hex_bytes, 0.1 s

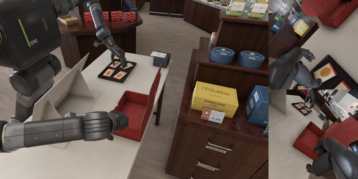R -74 529 404, 3 99 10, 31 -10 94, 25, tips 15 19 124, 15 74 125, 6 44 75, -10 40 66, -22 39 60. L -103 571 986, 4 100 3, -87 2 50, 64, tips 15 -7 124, 23 -86 125, 6 -86 125, -10 -41 66, -21 -39 60. Base. Camera 1470, 0 62 78, 100 -1 0

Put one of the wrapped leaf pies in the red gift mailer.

800800800800800800BC38008008008008008008008008008008008008008008007F880B8668008008005768007F0800800800800800800800800800800800800800800800800
